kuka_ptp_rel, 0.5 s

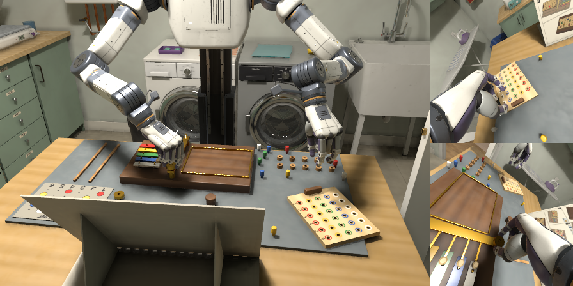R joints 44 29 -58 86 72 -60 -35, 545 -59 933, 0 1 -100, 27 96 1, 11, tips 15 27 124, 16 64 126, 6 44 67, -10 40 59, -21 40 54. L joints 24 46 -28 106 22 -81 54, 561 342 988, -1 0 -100, -91 -41 1, 12, tips 11 -26 124, 21 -72 125, 6 -34 78, -12 -67 121, -18 -33 68. Torso joints 840. Base. Camera 1418 181 1490, -87 -11 -48, -12 99 -2

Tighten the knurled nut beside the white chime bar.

R: PTP_REL {A1 -2.45, A2 0.95, A3 0.61, A4 4.81, A5 -10.66, A6 2.70, A7 16.96}
R: GRIP(0.0)
R: SET_middle({middle_x 0.1, middle_y 0.1, middle_z -3.7})
R: SET_ring({ring_x 0.1, ring_y 1.0, ring_z -1.4})
R: SET_little({little_x -0.4, little_y 1.0, little_z -1.8})
L: GRIP(11.6)
